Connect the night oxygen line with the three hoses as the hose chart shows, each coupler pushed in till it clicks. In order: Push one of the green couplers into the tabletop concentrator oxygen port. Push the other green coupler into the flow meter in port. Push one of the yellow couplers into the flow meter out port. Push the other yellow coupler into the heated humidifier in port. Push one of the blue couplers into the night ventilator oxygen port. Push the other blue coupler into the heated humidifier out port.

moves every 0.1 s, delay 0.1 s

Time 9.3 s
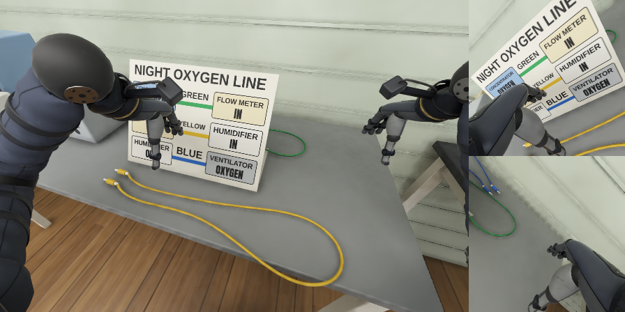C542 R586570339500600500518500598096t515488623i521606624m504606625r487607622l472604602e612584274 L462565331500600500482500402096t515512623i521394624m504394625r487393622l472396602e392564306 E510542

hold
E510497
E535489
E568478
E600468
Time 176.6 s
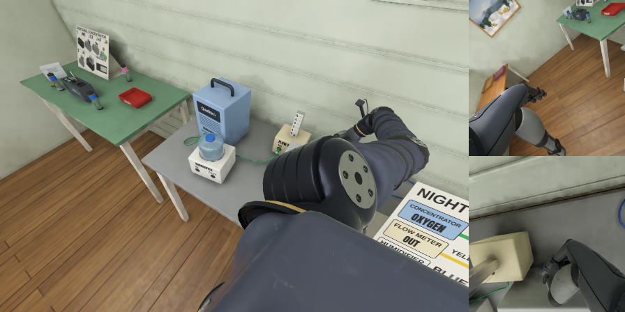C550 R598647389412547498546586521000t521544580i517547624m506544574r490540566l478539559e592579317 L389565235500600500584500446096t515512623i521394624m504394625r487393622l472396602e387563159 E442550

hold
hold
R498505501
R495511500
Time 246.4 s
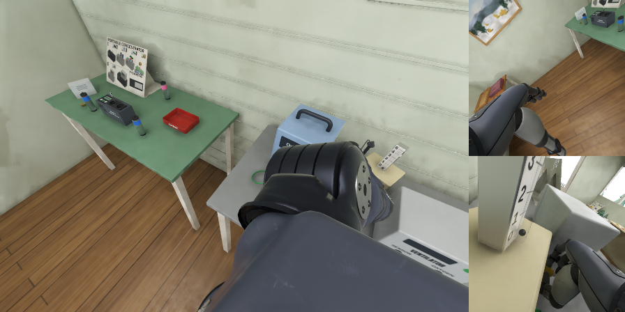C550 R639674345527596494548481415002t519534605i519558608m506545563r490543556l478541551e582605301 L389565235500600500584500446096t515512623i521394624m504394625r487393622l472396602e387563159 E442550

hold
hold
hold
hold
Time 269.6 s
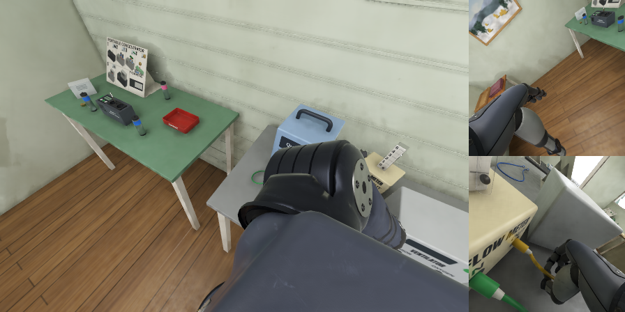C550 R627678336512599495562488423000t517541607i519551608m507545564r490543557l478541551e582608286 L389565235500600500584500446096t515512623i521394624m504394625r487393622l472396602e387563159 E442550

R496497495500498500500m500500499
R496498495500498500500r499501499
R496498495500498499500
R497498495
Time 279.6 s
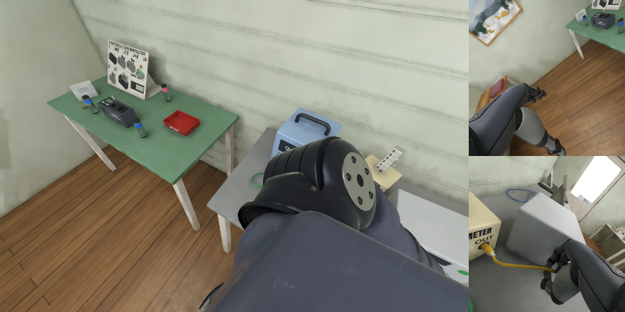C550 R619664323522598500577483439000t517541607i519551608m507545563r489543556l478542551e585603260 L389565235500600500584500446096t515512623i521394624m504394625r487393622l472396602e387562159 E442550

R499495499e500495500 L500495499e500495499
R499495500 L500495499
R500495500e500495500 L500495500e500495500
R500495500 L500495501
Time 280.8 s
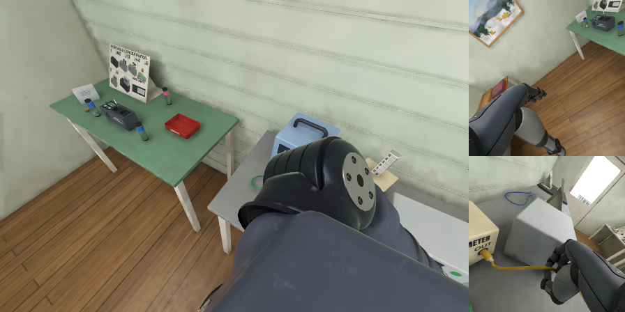C550 R619664323522598500577483439000t517541607i519551608m507545563r489543556l478542551e585603260 L389565235500600500584500446096t515512623i521394624m504394625r487393622l472396602e387563160 E442550

R499494499 L500495500
R499493499e500493500 L500495499e500494499
R499493499 L500495499
R500493500e500494500 L499494499e500494499
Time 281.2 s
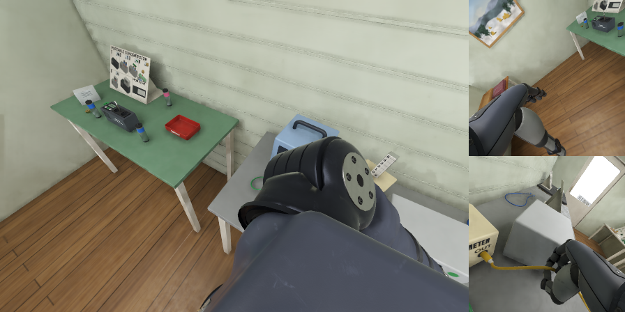C550 R619664323522598500577483439000t517541607i519551608m507545563r489543556l478542551e585602260 L389565235500600500584500446096t515512623i521394624m504394625r487393622l472396602e387562159 E442550

R500494500e499494500 L499495500e500494499
R500494500 L500494500
R500495499e500494499 L500495500e500495500
R499493499 L499495499
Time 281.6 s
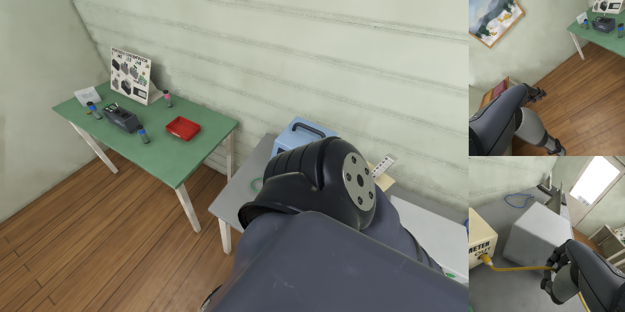C550 R619664323522598500577483439000t517541607i519551608m507545563r489543556l478542551e584603260 L389565235500600500584500446096t515512623i521394624m504394625r487393622l472396602e387563159 E442550

R499493499e500494500 L499495499e500494499
R500494499 L500495499
R500494500e500494500 L500494500e500494500
R499494500 L500495500
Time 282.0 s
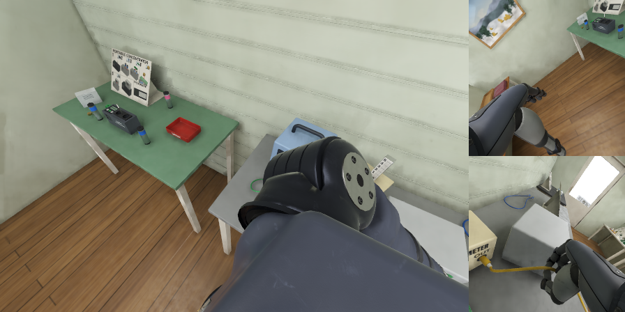C550 R619664323522598500577483439000t517541607i519551608m507545563r489543556l478542551e585603260 L389565235500600500584500446096t515512623i521394624m504394625r487393622l472396602e387562159 E442550

R499494500e499494500 L499495500e500495500
R500495499 L499496499
R500494499e500494500 L500496499e500495499
R499494499 L500496499
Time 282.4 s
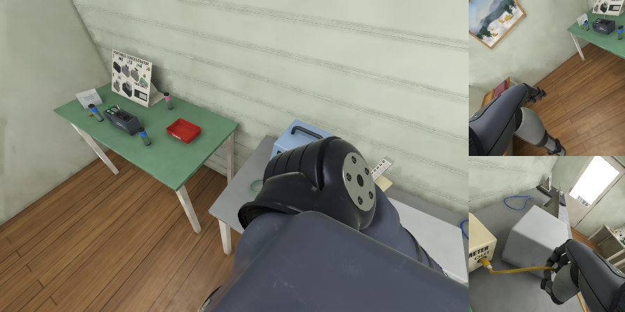C550 R619664323522598500577483439000t517541607i519551608m507545563r489543556l478542551e584603260 L389565235500600500584500446096t515512623i521394624m504394625r487393622l472396602e387563159 E442550

R499494500e500495500 L500495500e500495500
R500495500 L499496500
R500495500e500495500 L499496500e500495499
R500495499 L500496499
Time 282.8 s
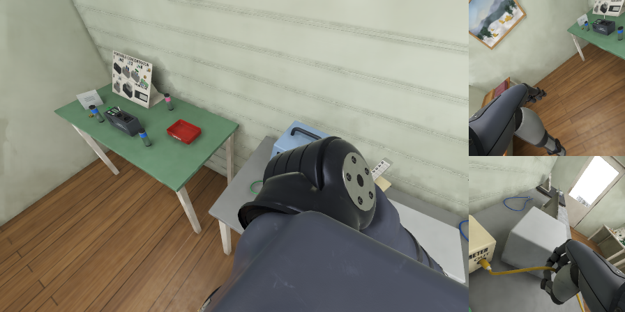C550 R619664323522598500577483439000t517541607i519551608m507545563r489543556l478542551e585603260 L389565235500600500584500446096t515512623i521394624m504394625r487393622l472396602e387563159 E442550

R500495499e500495499 L500496499e500496499
R499495499 L500497499
R499495499 L499497499
R499496500e500496500 L499497499e500497500
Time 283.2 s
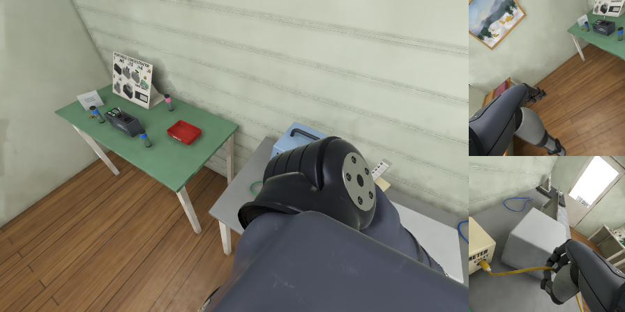C550 R619664322522598500577483439000t517541607i519551608m507545563r489543556l478542551e584603260 L389565235500600500584500446096t515512623i521394624m504394625r487393622l472396602e386562159 E442550

R499496500 L499497500
R499497500 L500497500
R500497499e500497499 Le500497499
R500496499 L499497499
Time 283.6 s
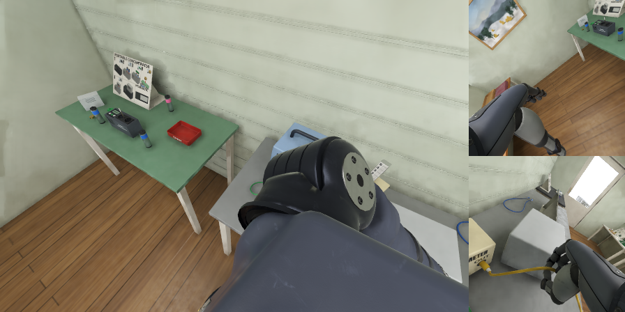C550 R619664323522598500577483439000t517541607i519551608m507545563r489543556l478542551e585603260 L389565235500600500584500446096t515512623i521394624m504394625r487393622l472396602e387563159 E442550

R499496499 L499498499
R499496499 L499498499
Re499497499 Le500498500
R499497499 L500499499
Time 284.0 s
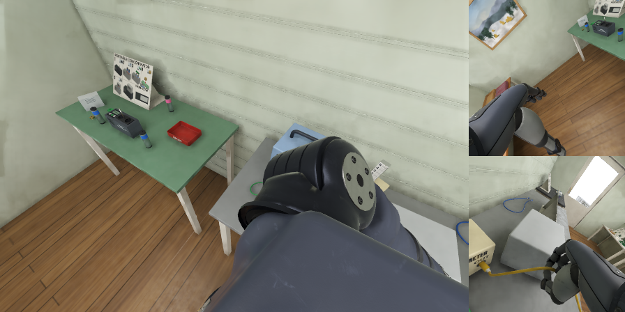C550 R619664323522598500577483439000t517541607i519551608m507545563r489543556l478542551e585602260 L389565235500600500584500446096t515512623i521394624m504394625r487393622l472396602e386562159 E442550

R499498500 L500499499
hold
R500498500
hold
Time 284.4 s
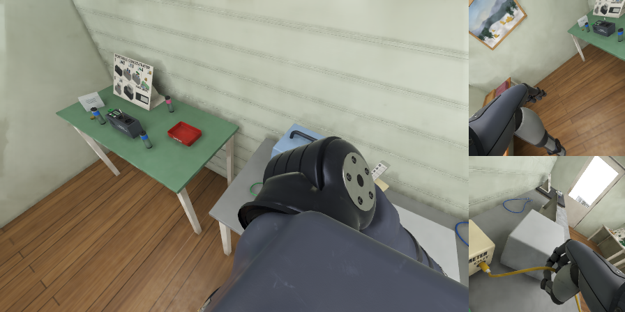C550 R619664323522598500577483439000t517541607i519551608m507545563r489543556l478542551e584603260 L389565235500600500584500446096t515512623i521394624m504394625r487393622l472396602e387563159 E442550

hold
hold
hold
hold
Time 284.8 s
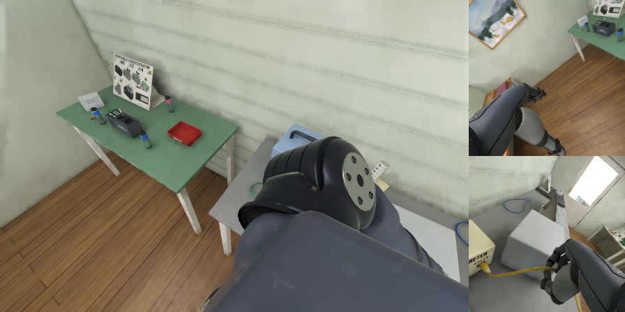C550 R619664323522598500577483439000t517541607i519551608m507545563r489543556l478542551e584603260 L389565235500600500584500446096t515512623i521394624m504394625r487393622l472396602e387563159 E442550

hold
hold
hold
hold
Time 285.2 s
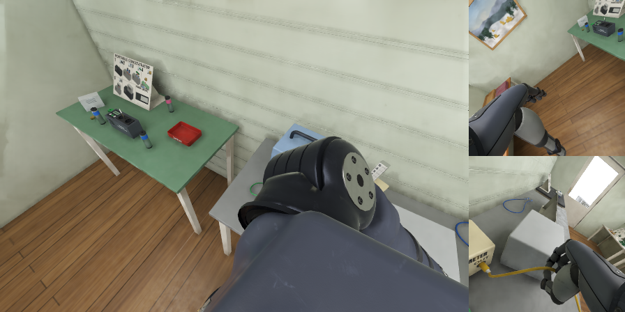C550 R619664323522598500577483439000t517541607i519551608m507545563r489543556l478542551e584603260 L389565235500600500584500446096t515512623i521394624m504394625r487393622l472396602e387563159 E442550

hold
hold
hold
Re485514497
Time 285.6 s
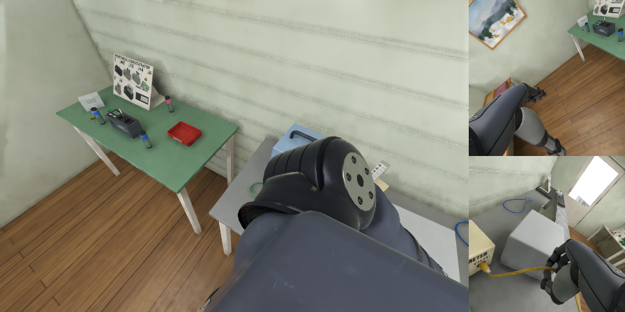C550 R619664323522598500577483439000t517541607i519551608m507545563r489543556l478542551e585603260 L389565235500600500584500446096t515512623i521394624m504394625r487393622l472396602e387563159 E442550

Re470527496
Re463531498
Re462530501
Re461528505
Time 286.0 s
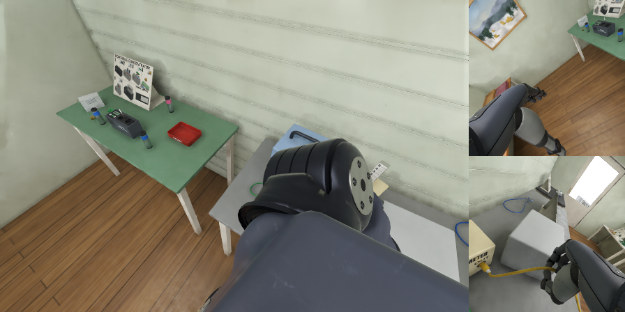C550 R619664323521598500577483439000t517541607i519551608m507545563r489543556l478542551e574612260 L389565235500600500584500446096t515512623i521394624m504394625r487393622l472396602e387563159 E442550

Re461526508
Re460524512
Re459521516
Re459518519
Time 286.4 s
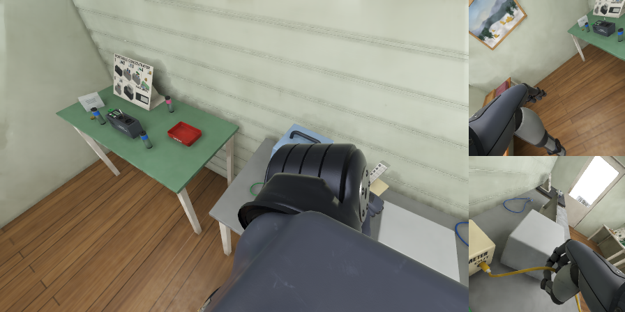C550 R619664323521598500577483439000t517541607i519551608m507545563r489543556l478542551e558623263 L389565235500600500584500446096t515512623i521394624m504394625r487393622l472396602e387563159 E442550

Re459516522
Re459513526
R500499500e460510529
Re462506532
